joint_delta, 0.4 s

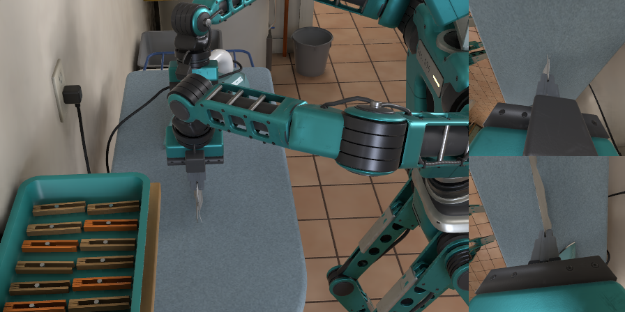R joints 106 17 -104 69 -64 78 -42, 542 -40 994, 0 22 -97, 100 0 0, 2. L joints 114 30 -117 76 -56 74 -53, 540 147 994, 0 -22 -98, 100 0 0, 2. Torso joints 159. Camera 509 1057 1743, -3 -79 -61, -100 5 -1

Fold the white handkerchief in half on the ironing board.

R505513494539483478521498 L508517494539481473517503
